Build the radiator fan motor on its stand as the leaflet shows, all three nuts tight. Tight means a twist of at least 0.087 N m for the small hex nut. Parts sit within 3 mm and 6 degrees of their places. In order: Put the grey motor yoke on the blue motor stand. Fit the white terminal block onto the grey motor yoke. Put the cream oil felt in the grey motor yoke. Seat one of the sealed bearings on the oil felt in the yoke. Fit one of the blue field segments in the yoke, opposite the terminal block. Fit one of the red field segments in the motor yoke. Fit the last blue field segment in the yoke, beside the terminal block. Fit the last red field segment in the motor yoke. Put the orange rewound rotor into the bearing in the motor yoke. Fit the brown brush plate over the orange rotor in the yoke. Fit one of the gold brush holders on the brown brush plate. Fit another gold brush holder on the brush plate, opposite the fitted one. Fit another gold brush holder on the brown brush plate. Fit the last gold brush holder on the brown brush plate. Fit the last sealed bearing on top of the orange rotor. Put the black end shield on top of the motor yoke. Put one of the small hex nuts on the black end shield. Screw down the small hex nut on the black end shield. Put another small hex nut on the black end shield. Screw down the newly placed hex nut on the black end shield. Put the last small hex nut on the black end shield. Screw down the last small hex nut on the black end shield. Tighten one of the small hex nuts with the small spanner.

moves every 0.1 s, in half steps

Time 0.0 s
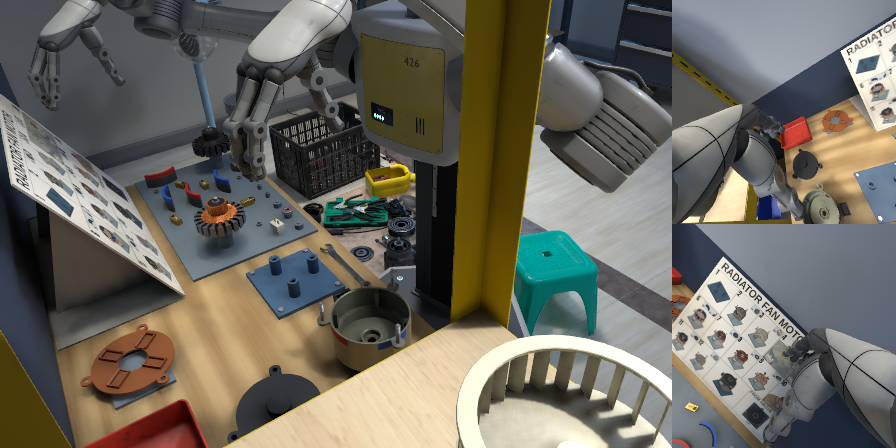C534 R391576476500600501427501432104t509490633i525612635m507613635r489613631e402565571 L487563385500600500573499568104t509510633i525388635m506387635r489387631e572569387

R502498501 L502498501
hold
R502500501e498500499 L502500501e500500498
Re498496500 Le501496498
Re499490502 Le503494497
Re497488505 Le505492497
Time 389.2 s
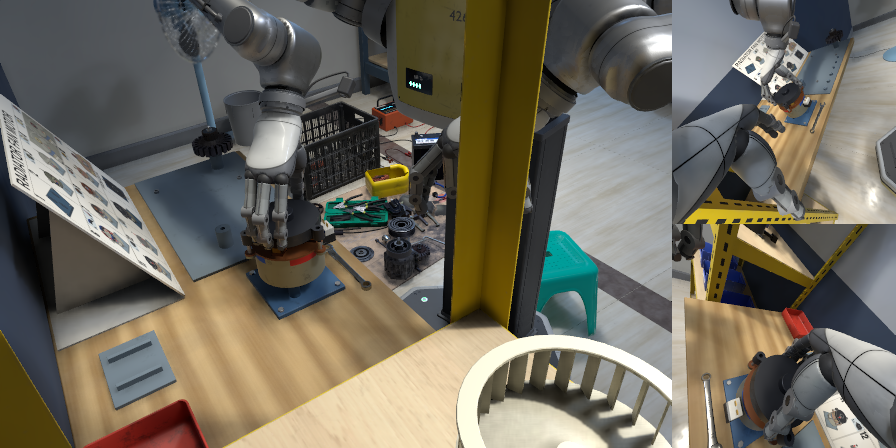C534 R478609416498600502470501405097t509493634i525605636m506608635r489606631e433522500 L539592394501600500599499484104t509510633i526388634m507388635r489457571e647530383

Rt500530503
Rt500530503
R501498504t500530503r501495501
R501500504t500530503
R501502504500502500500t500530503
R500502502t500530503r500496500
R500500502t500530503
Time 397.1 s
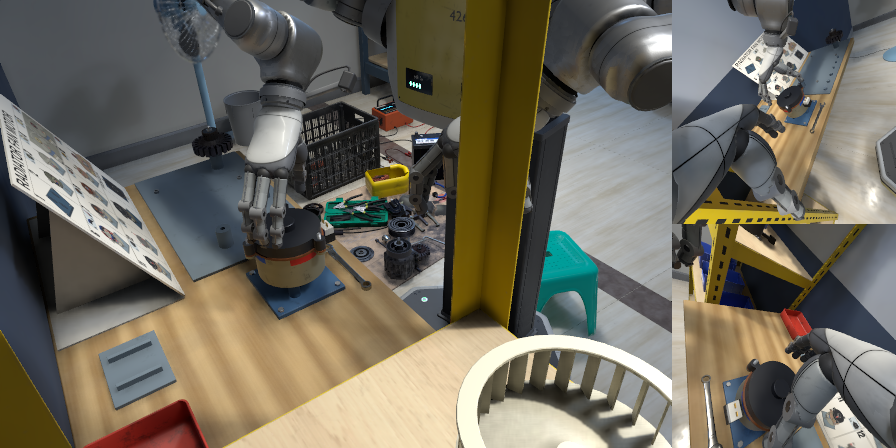C534 R479606416498600502469501405104t508483629i525620631m506620632r489620627e433520501 L539592394501600500599499484104t509510633i526388634m507388635r489457571e647530383

R492474516500504498500
R483478531500504498500
R478480543500506498500
R475486549498508499500
R476492551498508500500
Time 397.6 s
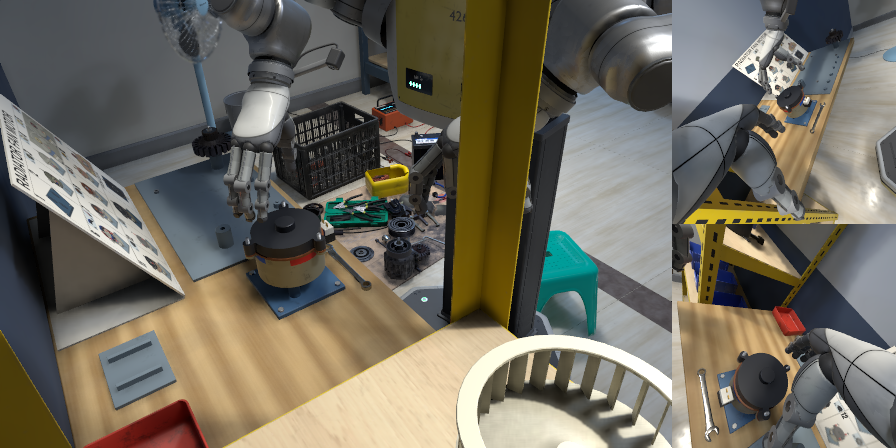C534 R474600425500600501464500407104t508483629i525620631m506620632r489620627e430517512 L539592394501600500599499484104t509510633i526388634m507388635r489457571e647530383

R476496553500508500500
R476500553502508500500e491494548
R474504554502508500500e491496548
R475506556500510500500e490502550
R477510555500510500500e489504548
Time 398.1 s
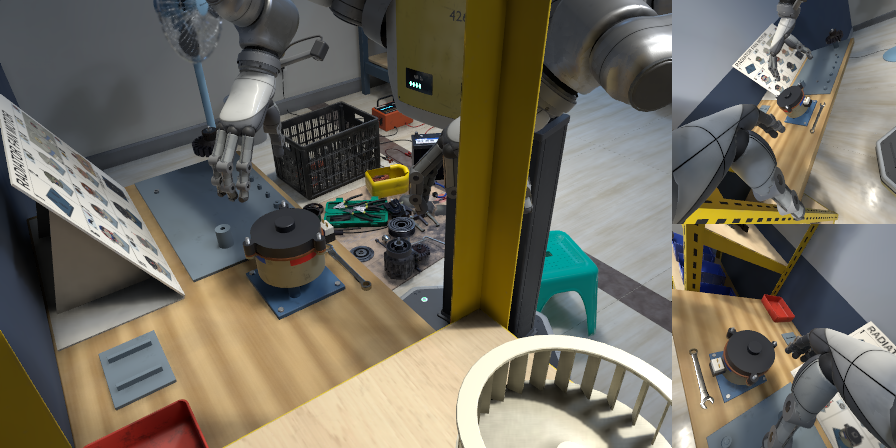C534 R467601439500600500457500410104t508483629i525620631m506620632r489620627e427516526 L539592394501600500599499484104t509510633i526388634m507388635r489457571e647530383

R477512555502508500500
R480512550502508500500
R483516546500508502500
R484518537500508502500
R485520531502508500500
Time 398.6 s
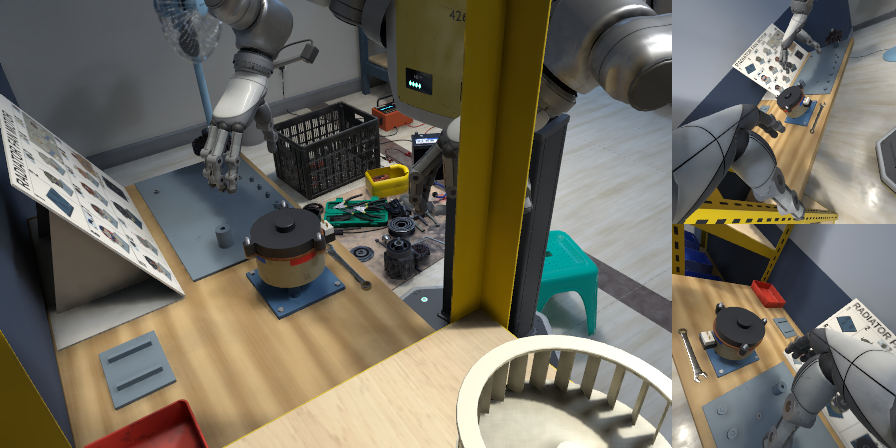C534 R461605451500600500450500414104t508483629i525620631m506620632r489620627e425518537 L539592394501600500599499484104t509510633i526388634m507388635r489457571e647530383

R488524526502506500500
R489530523500504500500
R493534520
R494534516500502500500
R495534512500504500500
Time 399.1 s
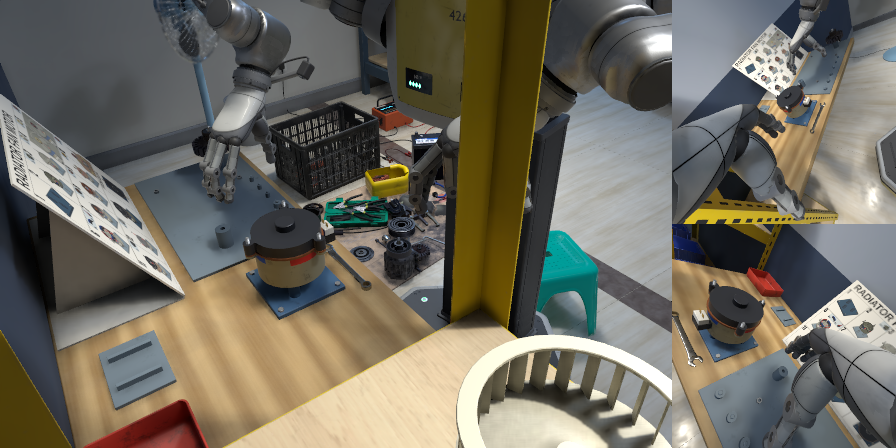C534 R458614457500600501447501416104t508483629i525620631m506620632r489620627e423524540 L539592394501600500599499484104t509510633i526388634m507388635r489457571e647530383

R496530509e495514489
R500516506e498506490
Re499502496
hold
hold
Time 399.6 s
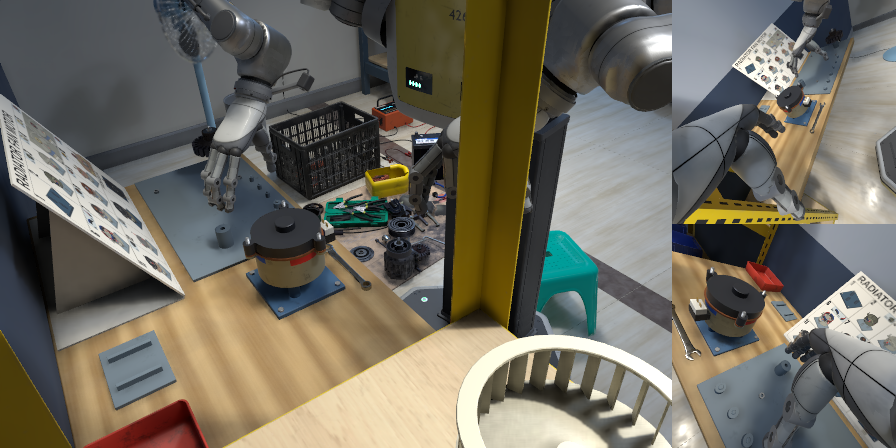C534 R458618458500600501445501416104t508483629i525620631m506620632r489620627e422526539 L539592394501600500599499484104t509510633i526388634m507388635r489457571e647530383

hold
R500500502t500501501i499499500m500492501r500498501
Rt500503502i496497501m499467497r499476503
Rt500505503i493495502m499437474r498442489
Rt501506504i493494503m500441456r500429456
Rm502464455r501450447
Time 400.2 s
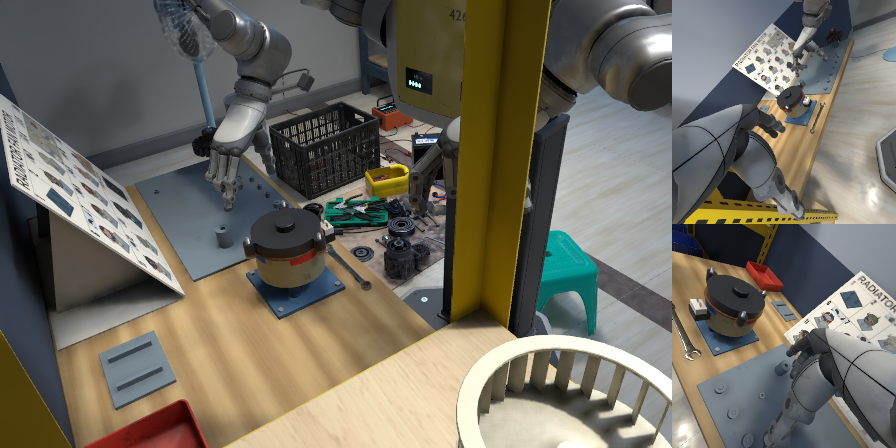C534 R458618457500600501445501416084t508487632i518615633m505559608r487562615e422526539 L539592394501600500599499484104t509510633i526388634m507388635r489457571e647530383

Rr502481461
hold
Rm500499496r501500493
Rr500501495
hold
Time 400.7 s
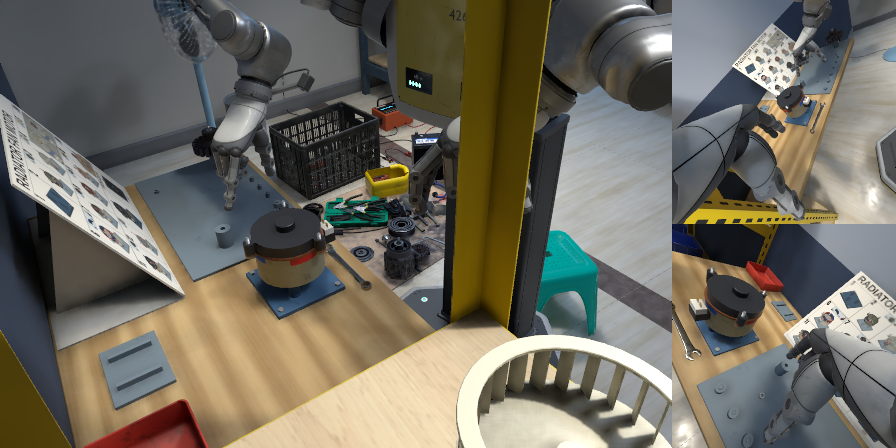C534 R458618457500600501445501416074t509490633i517612634m507547580r489543573e422526539 L539592394501600500599499484104t509510633i526388634m507388635r489457571e647530383

hold
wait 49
Rt500501501i500497501
R500504502t501507501i500492501
R500508502t502510501i500489501
R501512504t502510500i500489500
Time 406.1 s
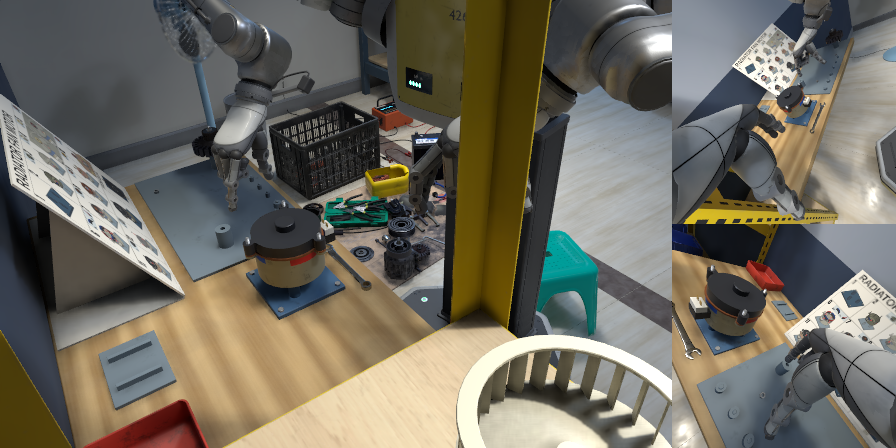C534 R458619457500600501445501416062t510497634i517602636m507547580r489544572e422526538 L539592394501600500599499484104t509510633i526388634m507388635r489457571e647530383

R501514504t501507500i499490499
R499514504i500490496
R499514504t501502498i500490492
R501516504t501505500i500490490
R501516504t502508496i500490492
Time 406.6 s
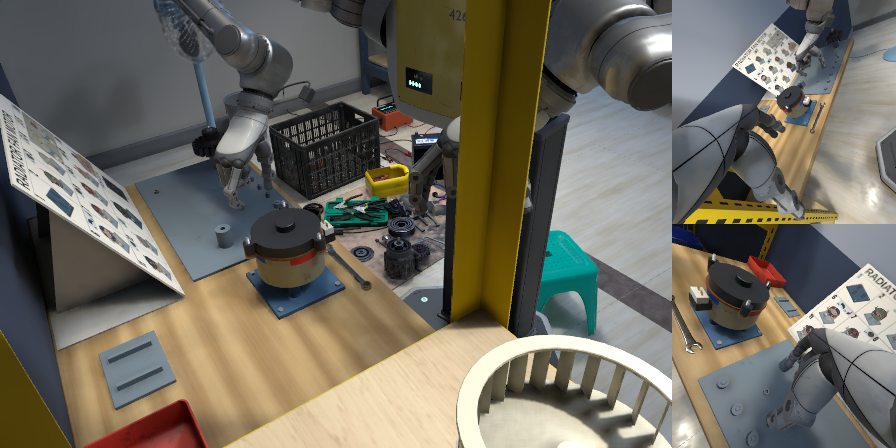C534 R458624458500600501445501416045t511505634i516585626m507547580r489544572e421530537 L539592394501600500599499484104t509510633i526388634m507388635r489457571e647530383

R499516502t502510493i500490496
R501518504t503511490i501490499
R501518504t502510492i501490500
R500516502t502510495i501495500
R500516502t502508498i501496500
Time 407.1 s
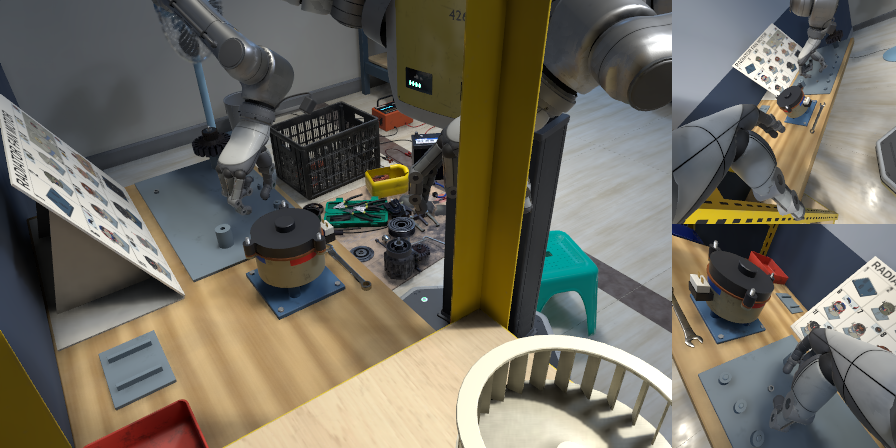C534 R457629458500600501446501416022t515522622i518572624m507547580r489544572e419533535 L539592394501600500599499484104t509510633i526388634m507388635r489457571e647530383

R499516502t501507500
R499514504t501505500i500498500
R499512504
R501512504t501505500
R500512502t500502499i500498499
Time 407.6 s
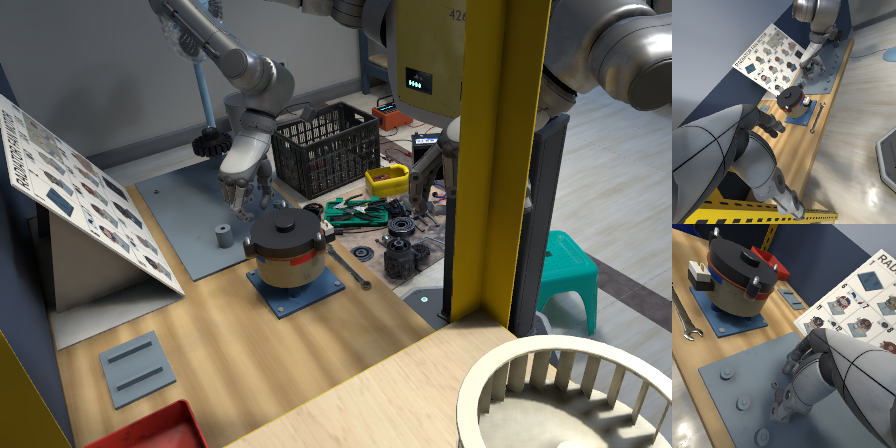C534 R457633458500600501445501416013t516529622i518570624m507547580r489544572e419537534 L539592394501600500599499484104t509510633i526388634m507388635r489457571e647530383

Rt500504499i500495498m500500498r500500497
Rt500502500i500499500m500500501r501500500
Rt500502500i500499500m500500501r501500500
Ri500502501r500500501
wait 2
R500502502
R500504502
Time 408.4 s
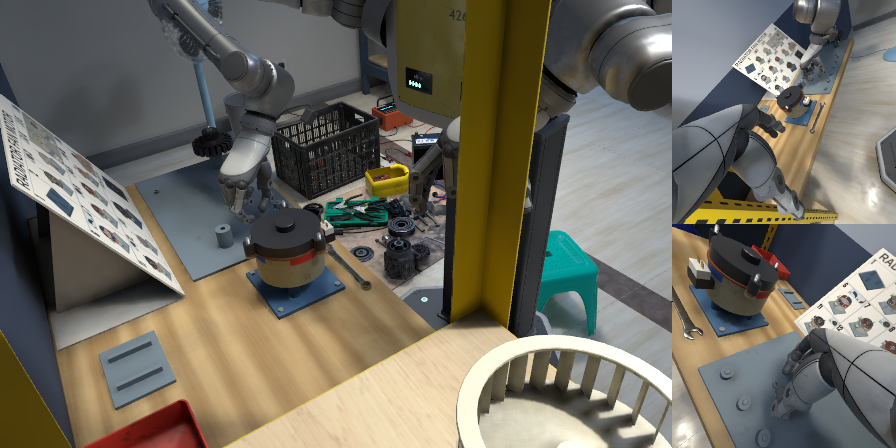C534 R457634458500600501445501416010t517532622i518569624m507547580r489544571e418538534 L539592394501600500599499484104t509510633i526388634m507388635r489457571e647530383

R501506504
R501508504
R502508501
R502508500
R500506500
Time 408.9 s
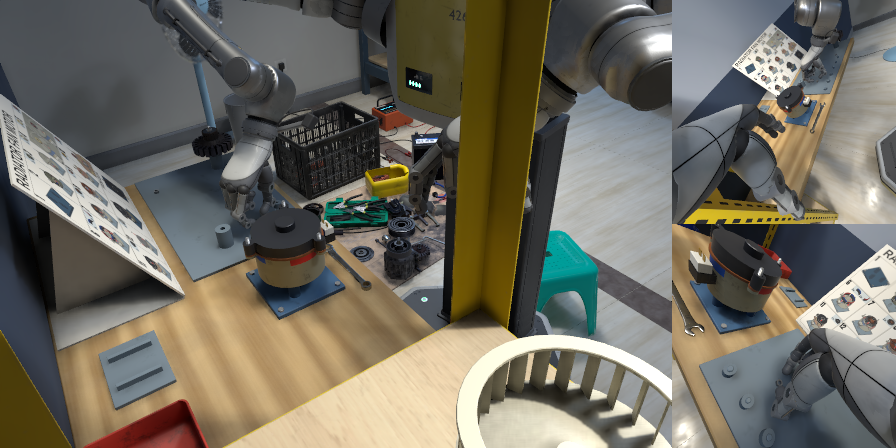C534 R457636458500600501445501416010t517532622i518569624m507547580r489544571e418540533 L539592394501600500599499484104t509510633i526388634m507388635r489457571e647530383

R500504502
hold
hold
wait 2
R500500502
R500502502
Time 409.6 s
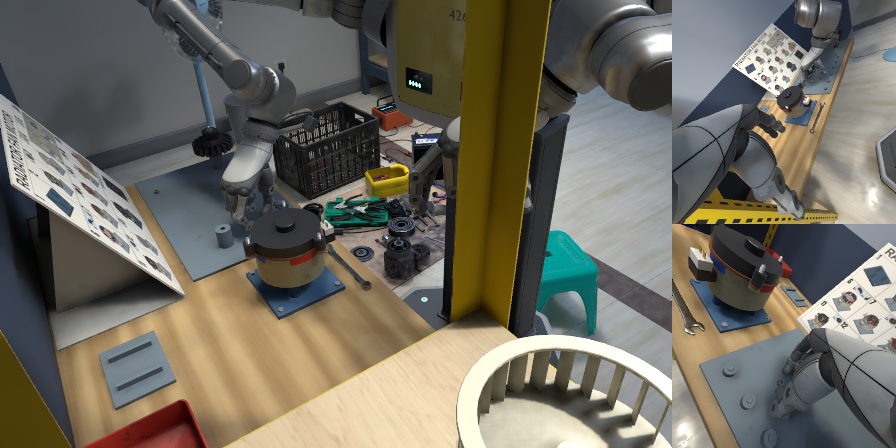C534 R457637458500600501445501416010t517532622i518569624m507547580r489544571e418540532 L539592394501600500599499484104t509510633i526388634m507388635r489457571e647530383

hold
R501502504
hold
hold
R500500502
R500502502
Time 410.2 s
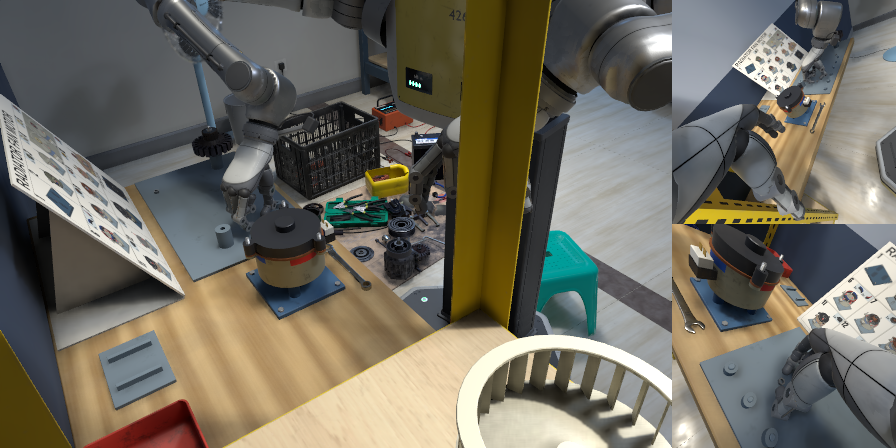C534 R457638458500600501445501416010t517532622i518569624m507547580r489544571e418541532 L539592394501600500599499484104t509510633i526388634m507388635r489457571e647530383

R500502502
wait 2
Rt500503500i500497500
Rt501504500i500495500
hold
Rt500504500i500495500
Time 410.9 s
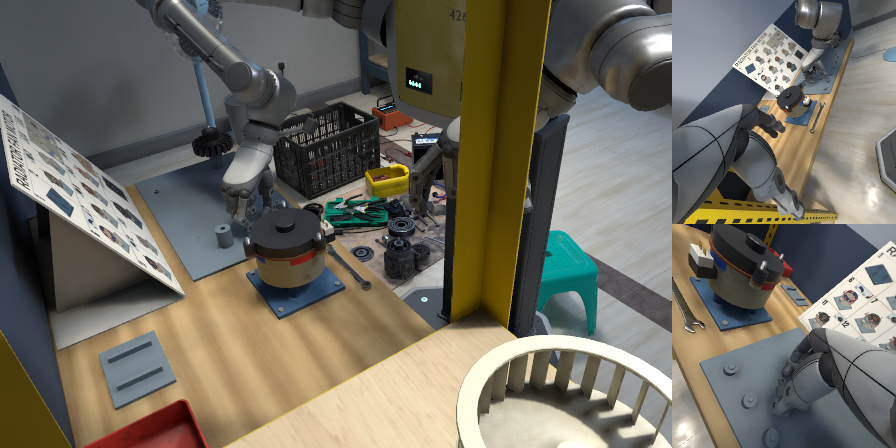C534 R457638458500600501445501416005t517535622i518565624m507547580r489544571e418541532 L539592394501600500599499484104t509510633i526388634m507388635r489457571e647530383

Rt501504500i501495500
hold
Rt501504500i501495500
R500500502t500504500i500495500
Rt499500500i499500500
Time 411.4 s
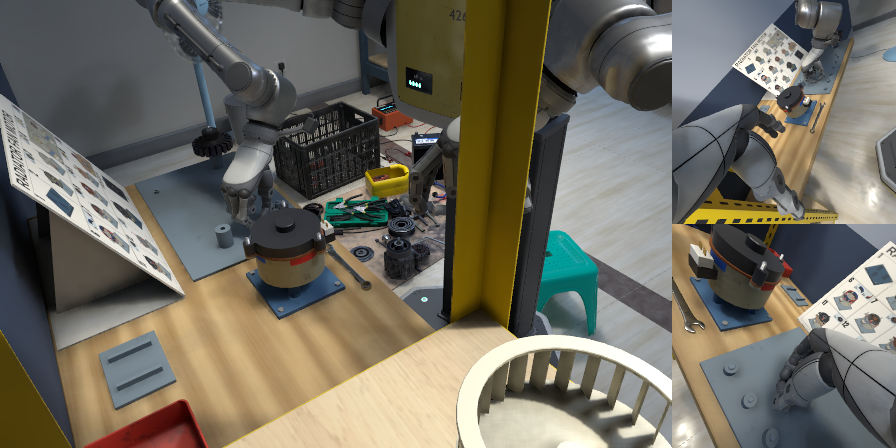C534 R457638458500600501445501416000t518539622i519560624m507547580r489544571e418541532 L539592394501600500599499484104t509510633i526388634m507388635r489457571e647530383

Rt500503499i500498498m500500498r500500499
Rt500504498i501496497m500500496r500500497
Rt500505499
Rt500505499m500500497r500500497
Rt500505499m500500497r500500497
Rt500504499m500500497r500500497
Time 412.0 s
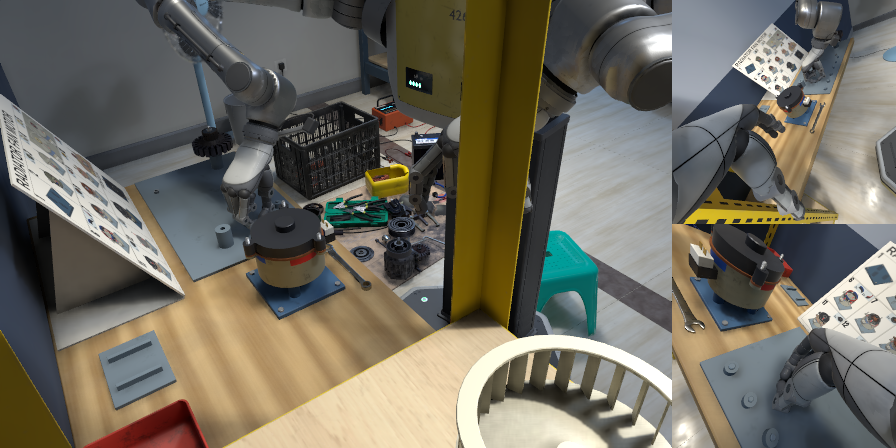C534 R457638458500600501445501416000t518540622i519560623m507547576r489544567e418541532 L539592394501600500599499484104t509510633i526388634m507388635r489457571e647530383

R500502502m500500497r500500497
Rm500500497r500501497
R500500502
Ri500496499m500501497r500501498
hold
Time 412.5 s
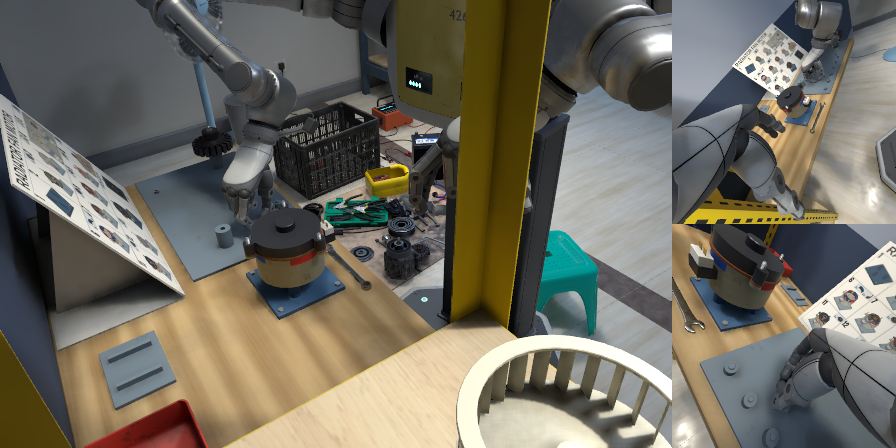C534 R457638458500600501445501416000t518540622i519560623m507547571r489545563e418541532 L539592394501600500599499484104t509510633i526388634m507388635r489457571e647530383

hold
hold
Rt500505498r500501500
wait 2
R500494502
R499488502
R499486502
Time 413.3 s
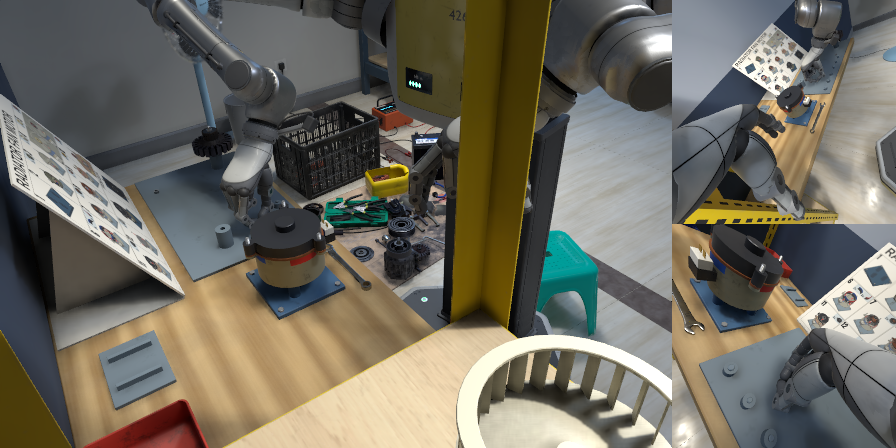C534 R457637458500600501445501416000t518540622i519560624m507548570r489546562e418540533 L539592394501600500599499484104t509510633i526388634m507388635r489457571e647530383

R501484504t500504499
R503484503t500503499i501497499m500500501r500500501
R502484501t500503499m500500502r500499502
R502486501t500503499m500499503
R503486503t500503499r500499502
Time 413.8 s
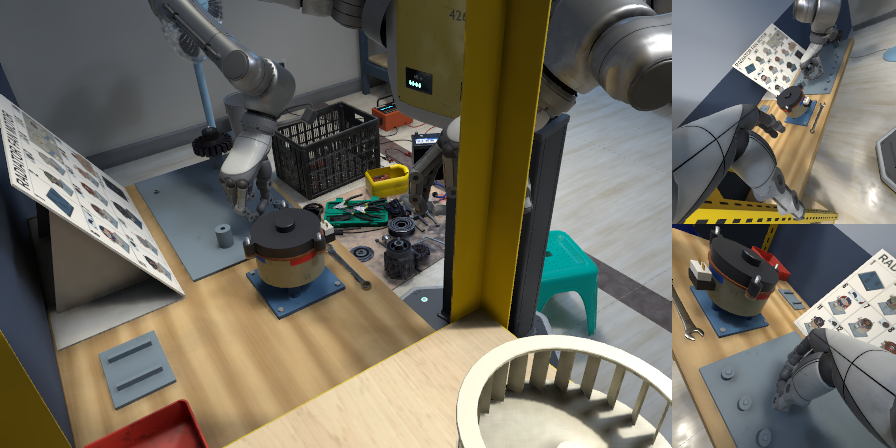C534 R458633458500600501445501416000t518540622i520560624m507548571r489545564e418537534 L539592394501600500599499484104t509510633i526388634m507388635r489457571e647530383

R501484504
R500484502
R500490500
hold
hold
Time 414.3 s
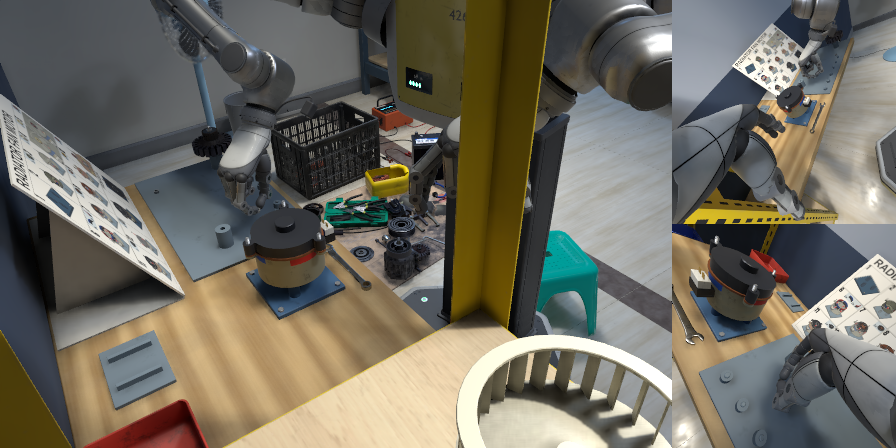C534 R458630458500600501445501416000t518540622i520560624m507547573r489545565e419535535 L539592394501600500599499484104t509510633i526388634m507388635r489457571e647530383

hold
hold
R501486504
R500474502
R502470501
R502470501
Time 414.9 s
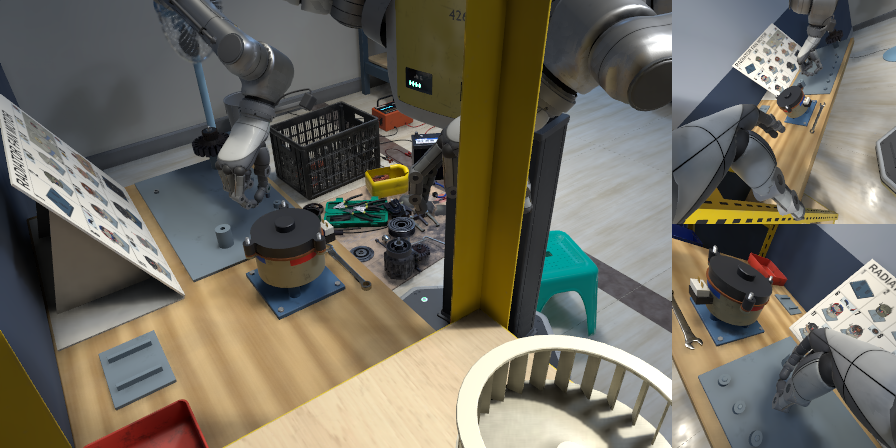C534 R458626458500600501445501416000t518540622i520560624m507547573r489545565e420533536 L539592394501600500599499484104t509510633i526388634m507388635r489457571e647530383

R502468500
R501468498
R501468498
R503466497
R507464494
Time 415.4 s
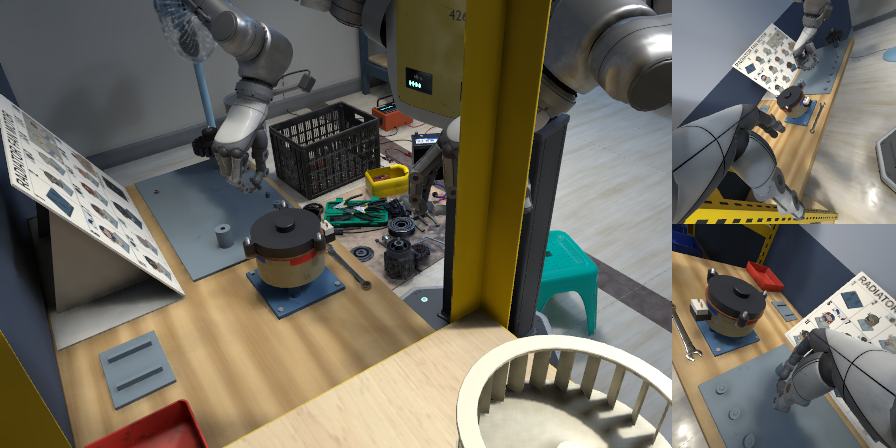C534 R458617457500600501445501416000t518540622i520560624m507547573r489545565e421527539 L539592394501600500599499484104t509510633i526388634m507388635r489457571e647530383

R508462492e511472495
R511462485
R516462480
R518466475
R520468472
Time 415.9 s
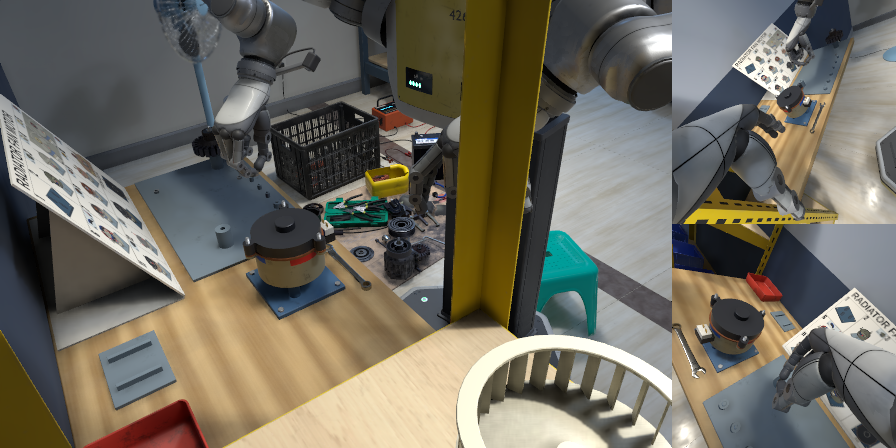C534 R462607452500600501445501416000t518540622i520560624m507547573r489545565e424520535 L539592394501600500599499484104t509510633i526388634m507388635r489457571e647530383

R520476472
R520484472
R522492472
R521494470
R521496470
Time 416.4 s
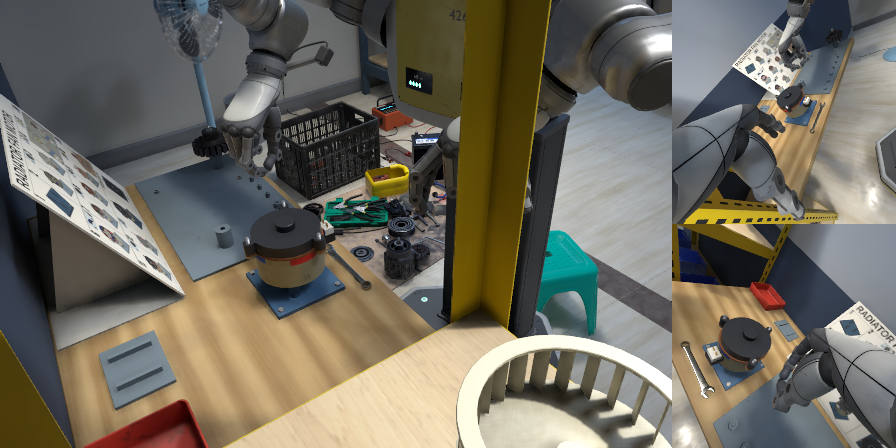C534 R467604443500600501445501416000t518540622i520560624m507547573r489545565e426518524 L539592394501600500599499484104t509510633i526388634m507388635r489457571e647530383

R523496467498502500500e515494451
R522496466
R522498466
R522498466500500500500
R522496466
